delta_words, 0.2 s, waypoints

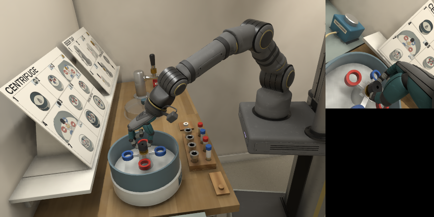R -99 420 564, 0 100 0, -100 0 -3, 13, tips 10 20 104, 13 55 105, 6 37 53. Base. Camera 563, -4 47 88, 100 9 0

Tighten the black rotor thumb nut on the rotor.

R away 1 cw 6 close 13t507531488i506470485m500500500 B500500500
